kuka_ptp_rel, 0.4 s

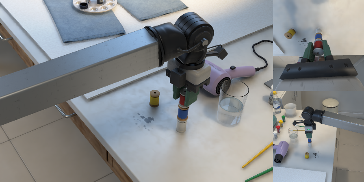R joints -82 96 287 346 0 -96 162, 99 1157 116, 1 0 -100, 99 17 0, 26. Camera 687 587 793, -63 45 -64, 57 82 2

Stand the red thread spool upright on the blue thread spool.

PTP_REL {A1 0.04, A2 -0.01, A3 -0.6, A4 -0.7, A5 0.24, A6 0.36, A7 -0.01}
GRIP(60.4)
